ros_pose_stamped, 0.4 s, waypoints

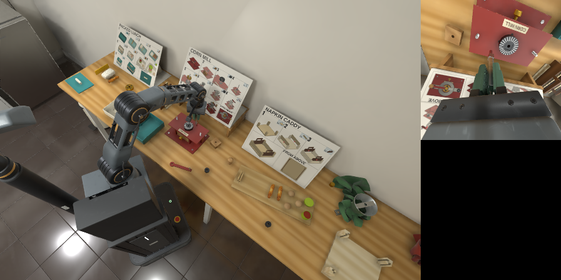R 213 -457 197, 0 -1 -100, 59 81 0, 11. Base. Camera -450 -164 1121, 45 -27 -85, -43 -90 5
pose: {position: {x: 0.2127, y: -0.4570, z: 0.1970}, orientation: {x: 0.309, y: 0.951, z: -0.003, w: 0.002}}
gripper: {position: 0.0114}
base: {forward: 0.0000, left: 0.0000, turn_left: 0.000}

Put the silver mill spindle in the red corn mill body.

pose: {position: {x: 0.2458, y: -0.4181, z: 0.1923}, orientation: {x: 0.286, y: 0.958, z: -0.002, w: 0.004}}
gripper: {position: 0.0002}
base: {forward: 0.0001, left: 0.0000, turn_left: 0.000}
